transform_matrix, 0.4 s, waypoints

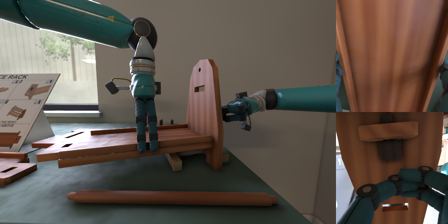R 490 -197 118, -12 97 -20, -99 -12 2, 0, tips 0 25 124, 12 16 124, -12 14 123. L 469 2 74, 2 -1 -100, 99 11 2, 126, tips 0 76 145, 12 -78 144, -12 -78 145. Base. Head -9 6. Camera 179 -14 160, 98 -15 -10, -15 -99 0
right matrix: 0.002 -0.993 -0.121 0.490 -0.198 -0.119 0.973 -0.197 -0.980 0.022 -0.197 0.118; gripper: 0.000; thumb: 0.000 0.025 0.124; index: 0.012 0.016 0.124; middle: -0.012 0.014 0.123
left matrix: -0.112 0.994 0.018 0.469 0.994 0.113 -0.013 0.002 -0.015 0.017 -1.000 0.074; gripper: 0.126; thumb: 0.000 0.076 0.145; index: 0.012 -0.078 0.144; middle: -0.012 -0.078 0.145
base: 0.000 0.000 0.000
head: -0.150 0.100

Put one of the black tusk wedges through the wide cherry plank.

right matrix: 0.003 -0.993 -0.120 0.491 -0.190 -0.119 0.975 -0.197 -0.982 0.020 -0.189 0.118; gripper: 0.077; thumb: 0.000 -0.048 0.151; index: 0.012 0.062 0.147; middle: -0.012 0.062 0.148
left matrix: -0.104 0.994 0.013 0.468 0.995 0.104 -0.005 0.001 -0.006 0.012 -1.000 0.076; gripper: 0.122; thumb: 0.000 0.048 0.152; index: 0.012 -0.063 0.149; middle: -0.012 -0.048 0.152
